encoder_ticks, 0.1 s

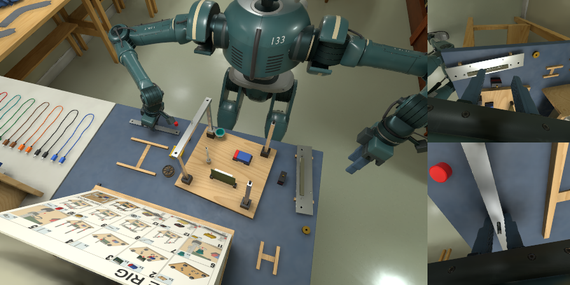R joints 64 76 -80 126 -113 94 -40, 340 -365 16, 0 -26 -96, 100 1 0, 19. L joints 104 88 -88 119 -78 86 -70, 384 355 183, 22 -22 -95, 95 -19 26, 43. Torso joints 346. Base. Camera 775 105 805, -47 -22 -86, -32 94 -6
2779,2917,1143,3484,758,3113,1592,19,3227,3049,1045,3401,1160,3022,1246,43,346,0,0,2048

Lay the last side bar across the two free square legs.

2794,2919,1155,3493,775,3131,1586,0,3227,3049,1045,3401,1160,3022,1246,43,346,0,0,2048
